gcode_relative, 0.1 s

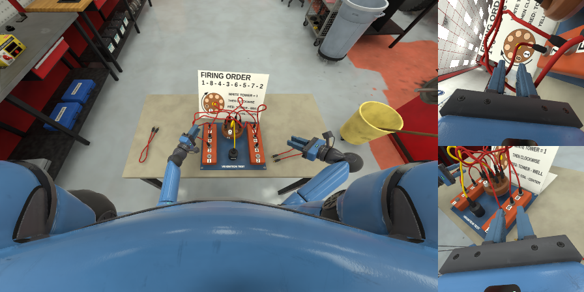R 430 -352 220, 66 61 -44, 68 -73 0, 23. L 564 126 130, 90 -44 2, -7 -19 -98, 24. Base. Head 0 63. Camera 90 -6 832, 46 0 -89, 0 -100 0

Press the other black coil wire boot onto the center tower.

T2 G91 G1 X0.0 Y0.0 Z0.0 A0.0 B0.0 C0.0 S23.8
